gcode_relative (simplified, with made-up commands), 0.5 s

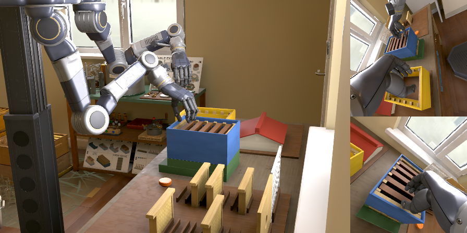R 456 10 186, 10 2 -100, 96 -27 9, 27, tips 15 26 125, 21 68 126, 4 68 125, -12 69 122, -27 70 110. L 405 312 242, 0 -1 -100, -22 98 -1, 29, tips 15 -25 124, 21 -69 126, 4 -69 126, -12 -69 121, -28 -71 109. Base. Camera 550 -1387 605, -9 95 -28, 100 9 -2

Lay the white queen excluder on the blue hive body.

T1 G91 G1 X45.1 Y-49.8 Z30.3 A2.7 B0.5 C0.0 S29.6
T2 G91 G1 X0.0 Y0.0 Z0.0 A0.0 B0.0 C0.0 S29.1
